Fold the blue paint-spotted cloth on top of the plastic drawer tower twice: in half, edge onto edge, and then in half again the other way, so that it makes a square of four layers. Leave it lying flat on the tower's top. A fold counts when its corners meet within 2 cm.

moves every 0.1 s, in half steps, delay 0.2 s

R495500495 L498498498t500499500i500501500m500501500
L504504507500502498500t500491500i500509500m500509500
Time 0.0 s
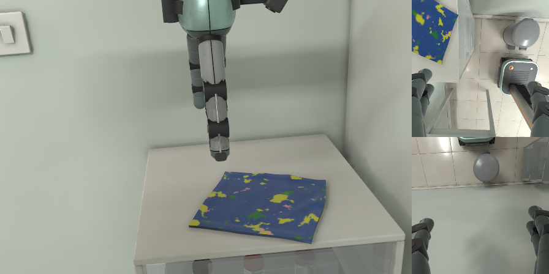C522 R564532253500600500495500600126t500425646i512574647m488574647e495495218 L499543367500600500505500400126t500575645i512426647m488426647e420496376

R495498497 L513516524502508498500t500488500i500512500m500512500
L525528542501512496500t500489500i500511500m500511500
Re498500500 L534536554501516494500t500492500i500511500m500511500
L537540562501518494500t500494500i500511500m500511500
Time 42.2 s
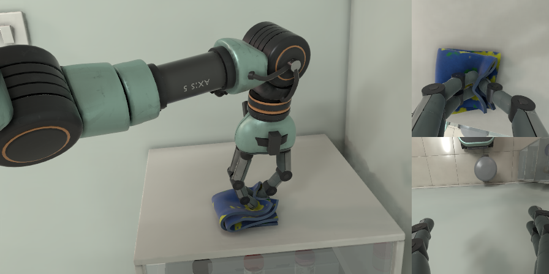C522 R564500254500600500495500600126t500425646i512574647m488574647e496464218 L514593412490598516597506521001t500507647i512489647m488487647e451536362

Lt500510499m500494500
Lt500504500i500497500m500496500
Lt500501500m500497500
L498494498
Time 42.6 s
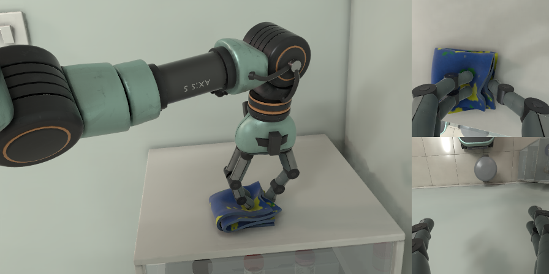C522 R564500254500600500495500600126t500425646i512574647m488574647e496464218 L514593412490598516597506521022t500520645i512481646m488481646e451536362

L502484498t500496499i500502500m500503500
L504472499t500495498i500503499m500504499
L506456499i500503499m500504499
L506444501t500497499i500503499m500503499
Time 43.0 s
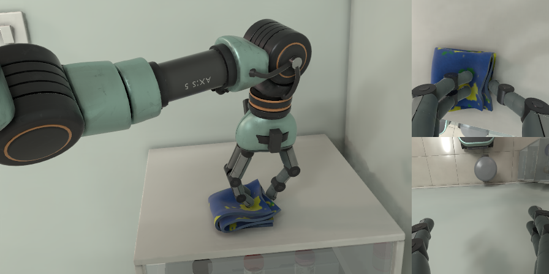C522 R564500254500600500495500600126t500425646i512574647m488574647e496464218 L515592412490598516597506521021t500519645i512482646m488481646e451535362

L504436499t500502500i500499500m500499500
L502432500t500508502i500492501m500493501
L502428500t500512502i500488501m500489501
L504432497t500510501i500490501m500490501
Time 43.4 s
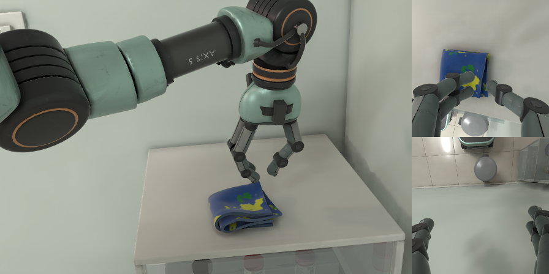C522 R564500254500600500495500600126t500425646i512574647m488574647e496464218 L516581412490598516598506521017t500517644i512483645m488483645e452532364

L502456498
hold
L495496497m500499500
hold
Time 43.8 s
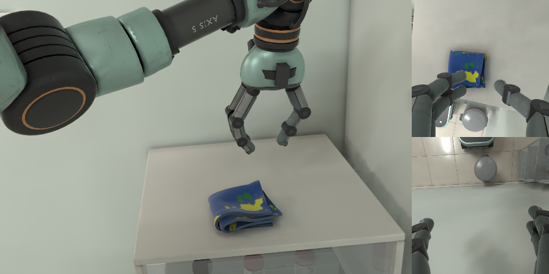C522 R564500253500600500495500600126t500425646i512574647m488574647e496464218 L517570412490598516598506521039t500528645i512473646m488473646e454528365

hold
L495504495t500505500i500495500m500496500
L492512489t500513500i500487500m500487500
L487518486500500498500t500520500i500480500m500480500
L485520487t500525500i500475500m500475500
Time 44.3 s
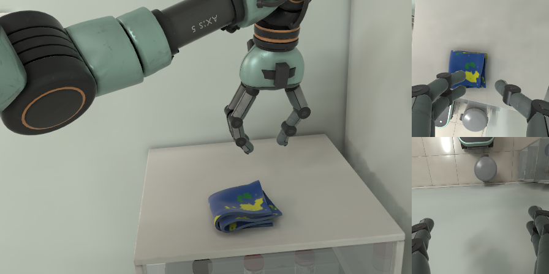C522 R564500254500600500495500600126t500425646i512574647m488574647e496464218 L517570412490598516597506521041t500530645i512471647m488471646e454528365

L485522485500500498500t500523500i500477500m500477500
L485522485
L485522487502500498500
L487522486
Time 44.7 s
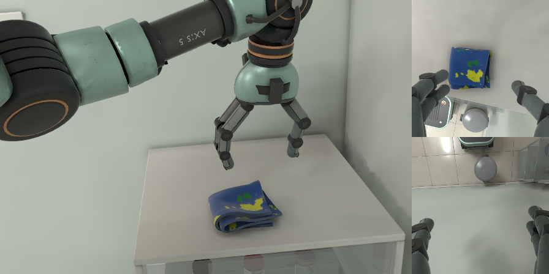C522 R564500254500600500495500600126t500425646i512574647m488574647e496464218 L515575410491598516598505521094t500557646i512445647m488445647e449530366

L487520486500500498500
L487518486500500498500
L487518486
L487518486
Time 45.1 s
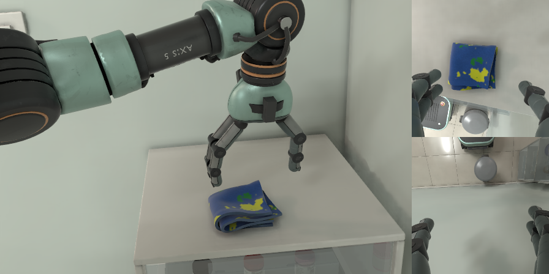C522 R564500254500600500495500600126t500425646i512574647m488574647e496464218 L513580407492598516598504521108t500563645i512438647m488438647e444532367

L487518486500500498500
L487516488
L490510492
hold
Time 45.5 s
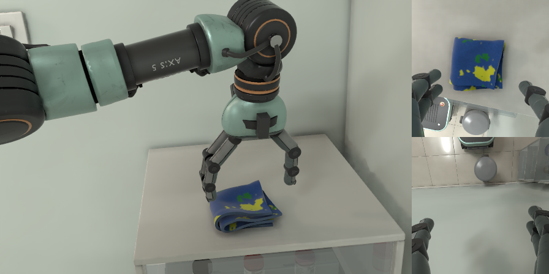C522 R564500254500600500495500600126t500425646i512574647m488574647e496464218 L510585405493598516598503521108t500563645i512438647m488438647e439533368

hold
hold
hold
L498508498
L496518499
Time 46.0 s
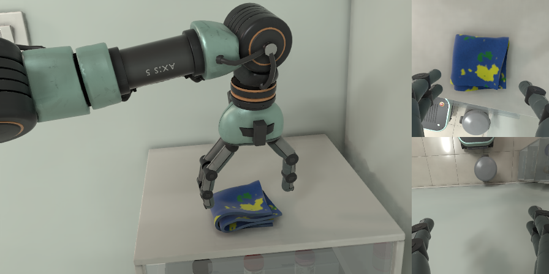C522 R564500254500600500495500600126t500425646i512574647m488574647e496464218 L510586404494598516598503521108t500563645i512438647m488438647e438533368

L495528497
L495530497502500500500
L496530499
L495526497
